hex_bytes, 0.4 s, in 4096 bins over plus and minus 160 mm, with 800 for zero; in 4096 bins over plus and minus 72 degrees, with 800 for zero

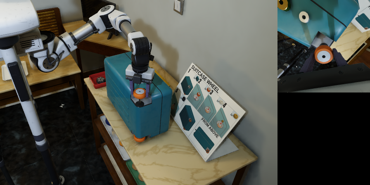R 6 701 887, 0 100 0, 95 0 -31, 57. Base. Camera 1006, 0 62 78, 100 0 0

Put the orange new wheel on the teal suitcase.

80D7FA869800800800930800800800
